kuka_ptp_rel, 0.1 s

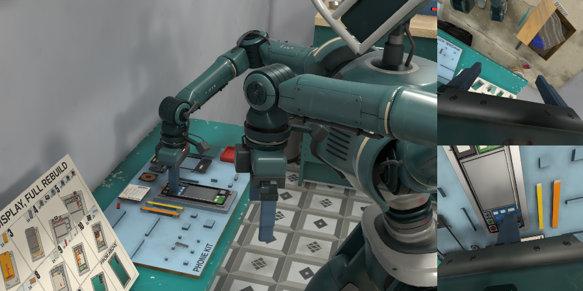R joints 83 60 -105 103 -98 71 -114, 434 -300 821, 0 0 -100, 35 94 0, 0. L joints -6 123 27 128 -53 84 -134, 306 282 1098, 0 0 -100, 0 100 0, 110. Torso joints 380. Base. Camera 456 1147 1625, -8 -90 -43, -100 7 4

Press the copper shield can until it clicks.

R: PTP_REL {A1 0.35, A2 -1.53, A3 0.69, A4 -2.80, A5 1.20, A6 0.75, A7 -1.50}
R: GRIP(40.0)
